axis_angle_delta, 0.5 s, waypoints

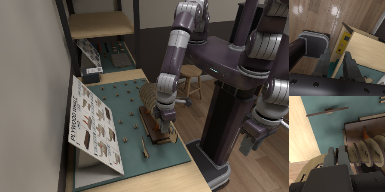R 444 143 152, 0 0 -100, -17 -99 0, 12. L 287 400 229, 1 -1 -100, 100 0 1, 32. Base. Camera 743 583 708, -35 -73 -59, -90 44 -1

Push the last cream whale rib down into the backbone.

right position: -0.1 -0.5 4.6; rotation: 0.02 -0.04 -1.00 2.5; gripper: 1.6
left position: 0.0 0.0 0.0
base: 0.0 0.0 0.0
